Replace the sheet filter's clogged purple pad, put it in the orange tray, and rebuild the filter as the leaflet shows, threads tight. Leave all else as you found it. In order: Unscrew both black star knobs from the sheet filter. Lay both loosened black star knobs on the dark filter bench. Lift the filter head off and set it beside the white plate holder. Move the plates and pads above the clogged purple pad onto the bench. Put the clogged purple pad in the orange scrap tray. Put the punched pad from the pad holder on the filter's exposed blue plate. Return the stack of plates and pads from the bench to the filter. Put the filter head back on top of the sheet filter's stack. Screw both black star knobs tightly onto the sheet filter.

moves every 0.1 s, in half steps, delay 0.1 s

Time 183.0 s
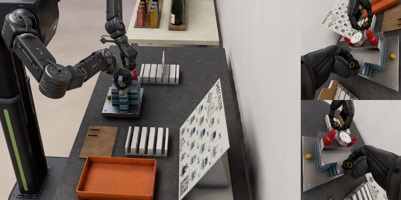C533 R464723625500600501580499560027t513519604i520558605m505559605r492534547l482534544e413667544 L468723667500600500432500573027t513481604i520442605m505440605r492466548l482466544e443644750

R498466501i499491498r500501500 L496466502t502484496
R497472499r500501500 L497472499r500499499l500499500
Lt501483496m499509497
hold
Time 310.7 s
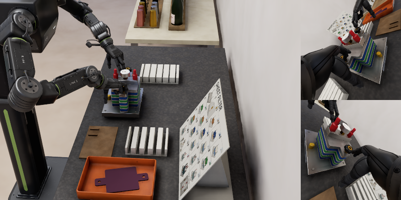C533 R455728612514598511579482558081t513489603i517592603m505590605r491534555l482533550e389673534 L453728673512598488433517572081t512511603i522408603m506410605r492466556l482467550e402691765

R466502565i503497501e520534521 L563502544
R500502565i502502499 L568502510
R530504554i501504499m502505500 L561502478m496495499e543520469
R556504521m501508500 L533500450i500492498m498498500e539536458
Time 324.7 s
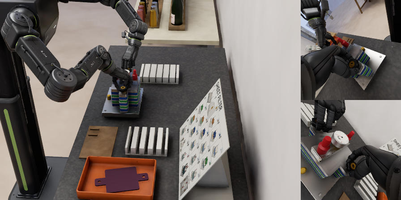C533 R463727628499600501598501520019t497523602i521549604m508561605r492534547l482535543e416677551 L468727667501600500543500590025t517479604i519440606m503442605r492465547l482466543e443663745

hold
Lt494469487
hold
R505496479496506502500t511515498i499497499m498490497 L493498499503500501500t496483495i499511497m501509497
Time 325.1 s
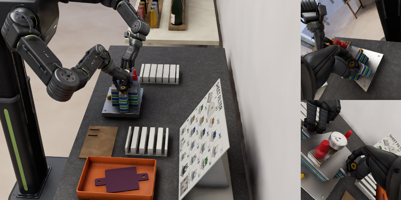C533 R463727628500600502600500508017t494524600i521547603m509561605r492535547l482535542e417677552 L468727667500600499553501584025t515479604i520441606m503442605r491464547l482465543e444663744

R505496479496502502500t500499500i500501500m500499500 L494498496503496501500t501500500i500499500m500501500
R505496479496498500500m500501500 L494500496503492501500t501501500m500499500
R505498479497496499500t500498500i500502500m499501500 L495500498502490499500t501501500i500498500m500498500
R506498481497482499500t500498500i500502500m499501500 L495500498502470499500t501500500i500498500m500498500
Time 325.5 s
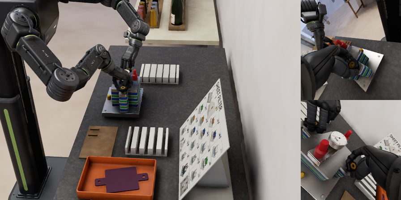C533 R463727628500600501600500510020t493523600i522548603m510563606r492535547l482535542e417677551 L468727667500600499551500586029t515482605i520440606m503441606r491464547l482465543e443663744

R506498481497462499500t500497500i500503500m499501500 L496500497503434501500t501501500i500497500m500497500e477486543
R507498483497444499500t507491502i499512501m498507499r500500501l500499502 L496500497501402502500t500508500i500493500m501492500r500501503l500501501
R506498486499434498500t512488503i497521501m497511499r500499505l500499504 L496500497500384500500t499510500i500493500m501491500l501502503
R507498487499430498500t513491503i496523501m496508499r500499504l500499503 L495498496498380501500t498507500m502495500r500501506l501502505e468498543
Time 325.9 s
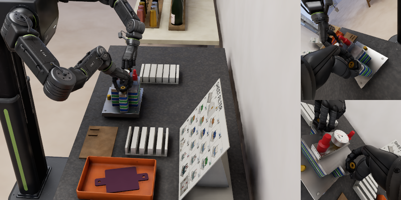C533 R463727627499600500597500524025t494521601i524551604m509565606r492535547l482535542e415674548 L467727667500600501530499595033t515484605i520437606m503438606r491464547l482465543e441661750

R503498492502428499500t511495502i495516500m498502500l501499505 L495498496497378499500t498502500l500501503
R499498498502426499500t507499501i498502500m499496500r500499504 L496496497497376499500t499499500
R497496499500426500500t505500500i500496500m500495500 L497496499496372497500r500500502l500500501
R498496501500426500500t503500500r500500504 L499494498497370495500
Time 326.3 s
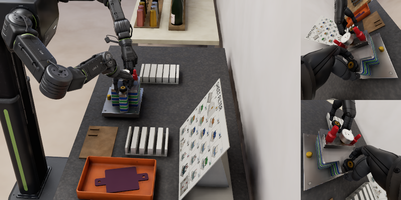C533 R464727625500600500576500565050t510510604i519574605m506572605r492534552l482533548e413667544 L467727667498600502455497589047t513491605i520431606m505431606r491465553l482467547e436663756

R502496499500426500500l500500501 L501494497497370495500l501500501e510562454
R502498499502436499500 L502494499497388495500r500500501l500500501e522540446
R502498499502458499500 L502496499500428496500l500500501
Ll500500501
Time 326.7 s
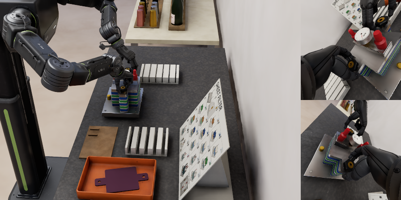C533 R464727625500600500542500591046t512510604i520569605m506569605r492534555l482533550e416661544 L467727667498600500407499537047t513490605i520431606m505431606r491466554l482467548e436673750

Lr500501501
Ll501500501
hold
Rt500502500i500498500m500498500 Lt500498500i500502500m500503500
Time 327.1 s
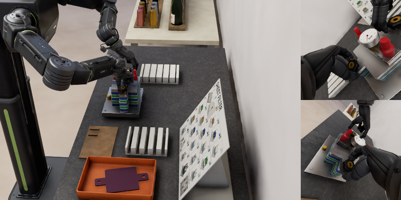C533 R464727625500600500534500594046t512510604i520569605m506569605r492534555l482533550e417660545 L467727667500600500403500522047t513490605i520431606m505431606r491466555l482467549e437674748

Rt500505500i500495500m500495500 Lt500495500i500505500m500506500
hold
Rt500504500i500495500m500495500 Lt500496500i500505500m500506500
Rt500504500i500496500m500495500 Lt500496500i500506500m500506500
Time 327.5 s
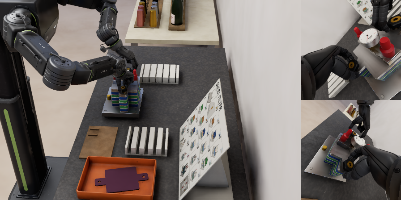C533 R464727625500600500534500594039t513514604i520565605m506565605r492534555l482533550e417660545 L467727667500600500403500522039t513487605i520435606m505436606r491466556l482467550e437674748

Ri500496500m500495500 Lt500496500i500506500m500506500
Rt500503500i500496500m500495500 Lt500496500i500506500m500501500
Rt500499500m500498500 Lt499495500i500501500m500500499
Rt500504499i500499500 Lt499498500
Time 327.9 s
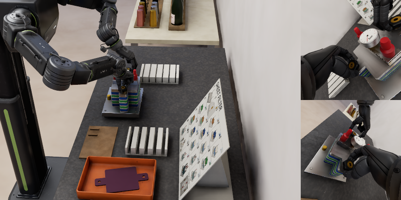C533 R464727625500600500534500594032t513516604i520561605m506560605r492534555l482533550e417660545 L468727667500600500403500522030t513483605i520440606m505440606r491466556l482467550e437674747

Rt501518496i499493499m499492497r500500498l500500499 Lt501488497i499509498m500509497r500500499
Rt503530490i498487497m499486494l500500498 Lt502476492i498516495m499516495r500500497l500500498
Rt503533487i498484495m499483493r500500497l501500498 Lt504466486i497522493m499520492
R498498501500502500500t502527491i499487496m500486495l501500498 L496498500500504500500
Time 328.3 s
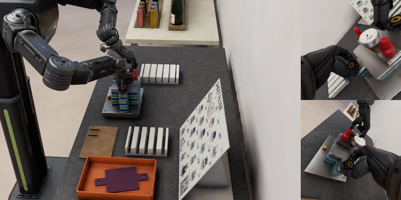C533 R464727625500600500534500594028t513519604i520560605m505559605r492534554l482533549e417660545 L467727667500600500403500522027t513480604i521441606m505441605r491466555l482467549e437674747

R498498501500516500500r499500498l501500498e502492499 L496498500500538500500i497520493r500500498l501500498
R498498501500532500500t501525492i498488497r499500498l500500498 L496500500498580501500r500500498
R496498502500544500500t500523493i498489498m499487496r500500498l500500498 L496500500498612501500r500500498l501500498e486440552
R498498501500550500500t502527491i498488497m499486495r500500498l500500498 L494500501498626501500
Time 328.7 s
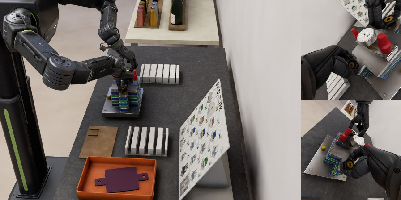C533 R464727625500600500541500591027t513519604i521559605m506559605r492534552l483533547e417660545 L468727667500600501408499540026t516480605i519441606m504443605r492467552l482467547e436671751

R500498500500550500500t505530489i498486496m499484494r500500498 L496498500498626501500t497469486m501516493r500500498l500500498
R501498497500548500500t508533487i497485495m499482492r500500498l500501498 L496498500496620502500t493472487i498520493m501517493r500500498e525418496
R501498497502546499500t510533487r500501498 L497498499496614500500t490473488r500499498l500500498
R501498497501546497500t512533487 L497498499497612499500
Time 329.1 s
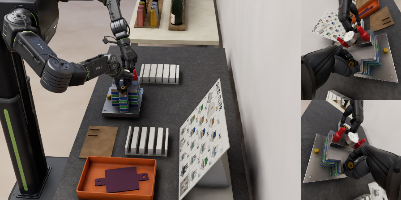C533 R464727626499600500565501576025t507520603i522557605m507559605r492534549l482533544e415663544 L467727667499600502457498590020t522475603i520442605m503443605r492467550l482467545e437659755

R500498496499548498500t514533487l500501499 L497496499497614499500t486475488i498521493r500499499l500499499
R502498495499552498500 L495496498498624501500t481476488r500499499
R504498494497550499500t517532487m497480492r500501499 L490496498497618504500t488477489i498520493m503512494
R504498494499536498500 L489496501497586504500t486484493r500499499l500499499e526518451
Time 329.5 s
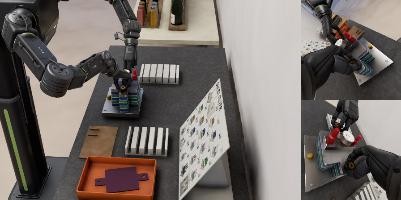C533 R463727626500600501582500557024t503522603i522556604m508560605r492534548l482535543e414667545 L468727667501600501519499598008t532465599i520441606m501449604r492466548l482466543e442657750

Rt512531488i496489496m497482493 L486494503497548504500
R503498489
hold
hold
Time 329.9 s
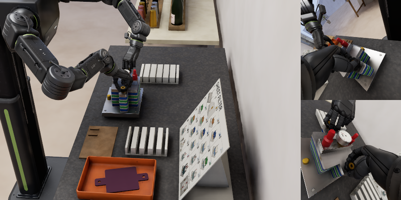C533 R463727626500600501589499546023t501521603i522555604m508560605r492535547l482535543e414670546 L469727666501600499551501586000t538460596i517441605m502453603r492465547l482465542e445660744

Rt511528490i497489496m497484494r499501500 L483492506503504501500t484491498i500520494m502505496r500499499
Rt505514497i499495499m498492498r500501500 L483494506503500501500t482495500i501517495m502502497r500499500l500500501
Rt499500500i501500500m500499500r500499500 L483494506503496501500t479510506i502505499m502493500r500501502l501502502
Rt499499500i500501500m500501500r500499500 L483494506501490502500t477525508i503494500m502483502r500502505l501502504
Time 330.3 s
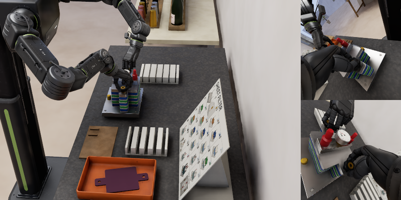C533 R464727626500600501589499545025t503521603i521556604m508560605r492536547l482535543e414670546 L469727666501600499551500586000t538460596i516441605m502453603r492464547l482465543e445659744

R496500497498502501500t499499500i500501500m500501500 L485494506501468502500t476529508i503491500m502482502l501502506
Rt499498500i499502500m500502500 L495496507500442500500t477532506i503490500m503482501
Rt500496500i500502500m500502499 L509502504500422500500t480533502i501495500m502491500r500500502l500500503e483478533
Rt504490500i499507499m499506498r500500503l500500502 L513506507500412500500t480534500m502496500
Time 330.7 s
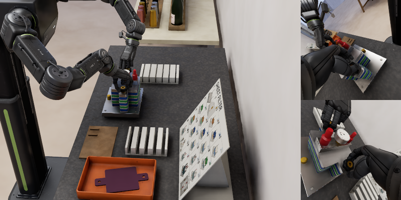C533 R463726625501600500590499544032t503519603i522562605m508565606r492535547l482535543e414670546 L465726666500600500535500594025t524471601i520433605m504435605r492466552l483468548e442658748

Rt507492501i499509500m498507499r500499503l500499503 L511506508500410500500t481535499m501500500r500500502l500500501
Rt508494501i498509500r500499506l500498505 L507504510497414499500t479531497
Ri499502500m498500500l500499503 L496496502496440500500t498498500m500501500r500500502
R494496501t503500500i499498500m499497500l500500503 L492494497t506487502
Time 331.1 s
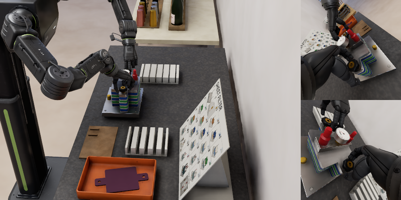C533 R464727625500600500590500544047t507511604i521569605m507571605r492534550l482534545e414670546 L468727667500600502490498600059t507503603i520431605m506431605r492466554l482467550e440653752

Rt502501500r500500502 Lt508484503
Rr500500502
Rl501500501
Rl501499501 Lt501498500
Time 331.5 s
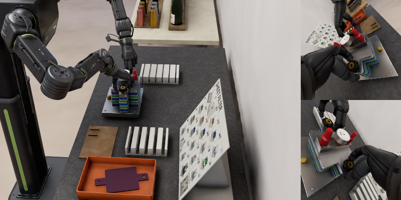C533 R464727625500600500590500544046t512510604i520569605m505569605r492534554l482533549e414670546 L467727667500600500471500596049t511493604i520431605m506431605r492466555l482467550e440653754

hold
Lt501498500i500503500m500503500
Lt500495500i500505500m500505500
Lt500495500i500505500
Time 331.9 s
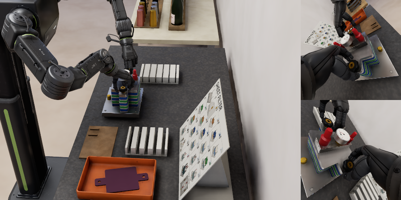C533 R464727625500600500590500544046t512510604i520568605m505569605r492534555l482533550e414670546 L467727667500600500471500596045t512490604i520432605m506432605r492466555l482467550e440653753

Lt500495500i500505500m500505500
Lt500496500i500505500m500505500
Lt500496500i500505500m500505500
Lt500496500i500505500m499500500
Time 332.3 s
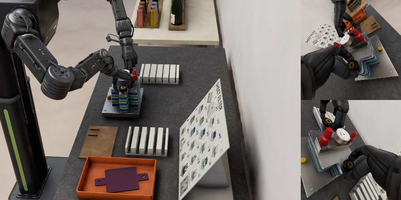C533 R464727625500600500590500544046t512510604i520568605m505569605r492534555l482533550e414670546 L467727667500600500471500596033t513484604i520439605m506438605r492466555l482467550e440653753

Lt500501500i500505500m500499500
L496498502500504500500i500505500
L496500502502532499500t501487497i499505498m500507498r500500499l500500499
L498500501502566499500t502476493i498511496m500512496r500500497l500500498
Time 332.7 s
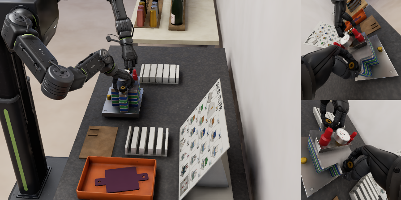C533 R464727625500600500590500544046t512510604i520568605m505569605r492534555l482533550e414670546 L467727667500600500471500596032t512485605i520442606m505438605r492466555l482467550e440652753

L498500501500596500500t502478494l501500498
L498498501498614501500t501478493i499514496m500512496l501500498
L496498500496604502500t498475492i499517495m499512496r500500498l501500498
L495498498496568502500t494473490i499520494m499512496r500500498
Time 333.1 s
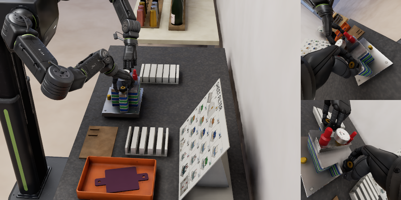C533 R464727625500600500590500544046t512510604i520568605m505569605r492534555l482533550e414670546 L468727667500600502517498599026t519479604i519440605m505442604r492466552l483467548e442654749

L497496499t492470488i498519493m500512495r500500498l500500498
Lt491471488i498517494r500500498l500500498
L499498498499504498500t490471488m501512495r500500498
Lr499500498l500499498
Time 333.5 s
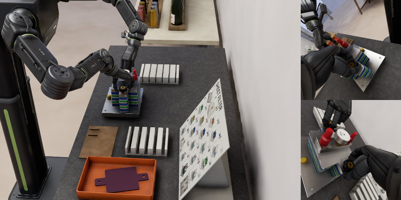C533 R464727626500600500590500544046t512510604i520568605m505569605r492534555l482533550e414670546 L467727667499600500544500590021t521478604i520444605m504443604r492466550l483467545e444658746

Lt489471487i498516494r499499498
Rt500497500i500503500m500502500 L499498498500502500500t494477491i498512496m501509496r500499499
Rt500492500i500508500m500508500 Lt496492498i499504499m501503499r500500501l500501501
Rm500507500 Lt500501500i500499500m500499500l500501501
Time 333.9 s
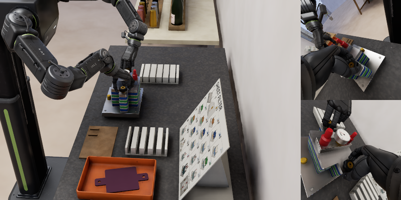C533 R464727626500600500590500544048t512509604i520570605m505570605r492534555l482533550e414670546 L467727667500600500545500589021t521477604i520444605m503443604r492466548l482466544e444658746

L499498498t499502500i500499500r500501501
Lt499502500i500498500m500498500
Lt498502500i500498500m500498500
Lt497506500i500494500m500494500r500500501l501500501
Lt493512500i500489500m501488500r500500502l500500502
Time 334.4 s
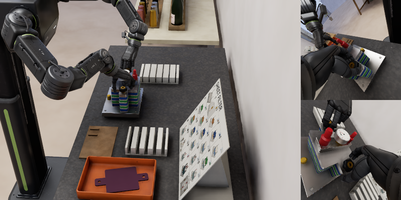C533 R464727625500600500590500544061t512503604i520576605m505576605r492534555l482533550e414670546 L467727667500600500545500589027t522481604i520442605m503441604r492467549l482467545e444658745

Lt492517500i500484500m501484501r500499504l500500502
Lt494513501m501487501l500501502
Lt497506500m501494500r500499503l500500501
L498498501m501498500r500500502l501500501
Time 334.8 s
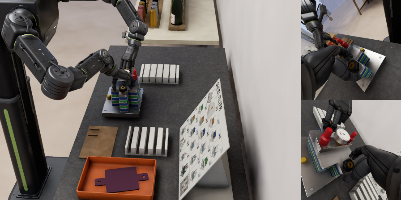C533 R464727625500600500590500544061t512503604i520576605m505576605r492534555l482533550e414670546 L467727666500600500545500589058t514497604i520426605m504425605r492466553l482468547e444658745

R497496499 L498494501t499500500l501500501
R497476499 L498476501r500500501l500500501
R496456497 L497456504500496500500r500500501l500500501e498474510
R492444488500496500500 L494446514500484500500l500500501e490462525
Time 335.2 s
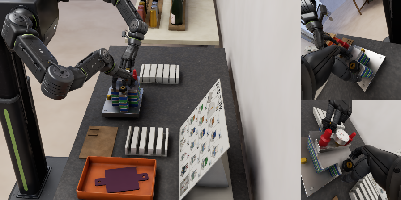C533 R464725625500600500590500544061t512503604i520576605m505576605r492534555l482533550e414670546 L467725666500600500545500589062t513498604i520424605m505423605r492466555l482468548e444657746

R486448478500490500500 L490448525500472500500e477464543
R481460467500488500500 L487460536500460500500e466468556
R481472463500486500500 L485472541500454500500l500499501
R480480461500486500500 L486480543500452500500
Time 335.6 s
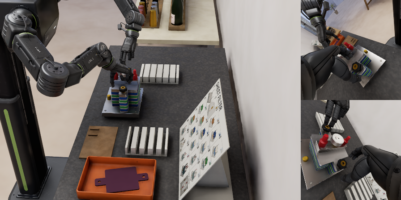C533 R462717621500600500588500548061t512503604i520576605m505576605r492534555l482533550e412664542 L466717671500600500530500596062t513498604i520424605m505423605r492466555l482468549e441651752

R479484459500484500500 L486484543500452500500
R479486459500484500500 L487484545500452500500
R479486459500484500500 L486486543500452500500
R479486459500486500500 L486484543500452500500
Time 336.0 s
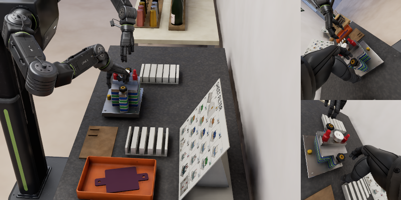C533 R459714614500600500583500556061t512503604i520576605m505576605r492534555l482533550e404660536 L464714678500600500501500600062t513498604i520424605m505423605r492466555l482467550e433648762

R477486460500486500500 L484484544500452500500
R477486460500486500500 L486484543500450500500e451486541
R479486459500486500500 L485484541500450500500e449490537
R480486461500486500500 L485484541500452500500e450494534
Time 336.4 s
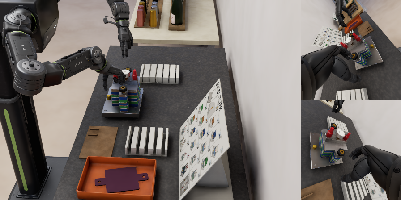C533 R455712608501600500578499563061t512503604i520576605m505576605r492534555l482533550e396656532 L462712686501600500473500596062t513498604i520424605m505423605r492466555l482467550e424645769

R480488461500486500500 L485486541500454500500e451500532
R483488466501486502500 L488488538500458500500e456502527
R485490472500488500500 L489490531500466500500
R491492482 L492494520500478500500
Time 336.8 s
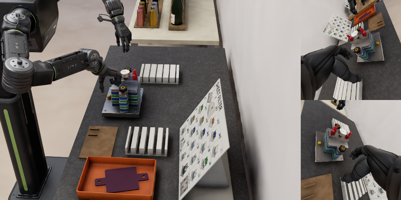C533 R453710602500600501573499568061t512503604i520576605m505576605r492534555l482533550e389653529 L460710692501600500451500587062t513498604i520424605m505423605r492466555l482467550e415645775

L496496509
hold
hold
hold
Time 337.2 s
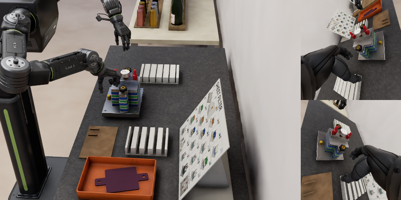C533 R452709600501600501571499571061t512503604i520576605m505576605r492534555l482533550e386652528 L460709694500600500443500582062t513498604i520424605m505423605r492466555l482467550e412645777

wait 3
R497500499
hold
hold
R496500500
hold
hold
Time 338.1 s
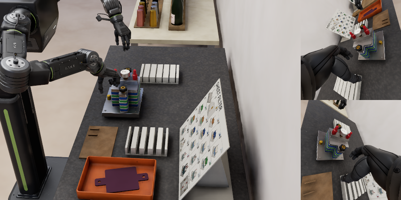C533 R452710600500600501571499571061t512503604i520576605m505576605r492534555l482533550e386652528 L460709694500600500443500582062t513498604i520424605m505423605r492466555l482467550e412645777

hold
hold
hold
hold
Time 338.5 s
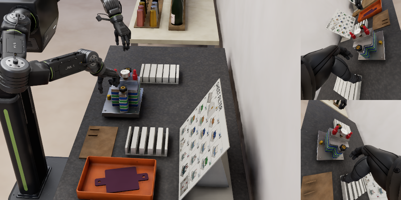C533 R451710600500600501571499571061t512503604i520576605m505576605r492534555l482533550e386652528 L460709694500600500443500582062t513498604i520424605m505423605r492466555l482467550e412645777

hold
hold
hold
hold
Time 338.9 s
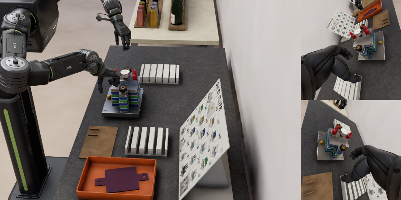C533 R451710600500600501571499571061t512503604i520576605m505576605r492534555l482533550e386652528 L460709694500600500443500582062t513498604i520424605m505423605r492466555l482467550e412645777

done
